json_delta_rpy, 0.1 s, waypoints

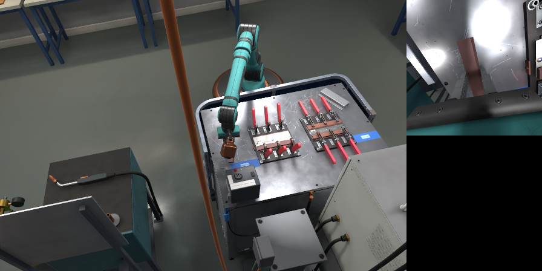R 703 -563 40, -1 0 -100, 38 92 0, 30. Base. Camera 1590 -1020 1340, -60 21 -77, 44 90 -9

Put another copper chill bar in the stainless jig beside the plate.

{"arm": {"position": {"x": 8.5, "y": 40.3, "z": 50.0}, "rotation": {"roll": -0.5, "pitch": -0.1, "yaw": -14.6}, "grip": 0.18}}
